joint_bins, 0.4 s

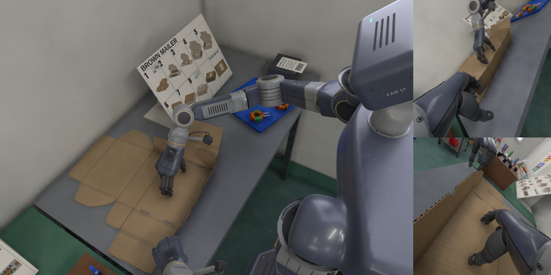R joints 17 65 -79 61 93 -63 -57, 527 25 16, 1 1 -100, -1 100 1, 88, tips 15 -5 124, 24 98 126, 6 98 125, -10 40 66, -22 39 59. L joints 83 2 -45 116 51 -98 -60, 382 247 45, 19 -16 -97, -75 62 -24, 36, tips 15 -9 126, 16 -78 126, 6 -43 73, -10 -41 65, -21 -39 59. Torso joints 560. Base. Camera 105 477 922, 35 -56 -75, -88 -47 -6

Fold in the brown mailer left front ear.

128 129 128 129 128 127 129 194 128 129 128 128 128 128 127 129 129 128 128 128 128 128 128 91 149 88 146 68 160 232 135 128 128 128 128 125 127 128 128 128 128 128 128 129 128 128 126 128 128 128
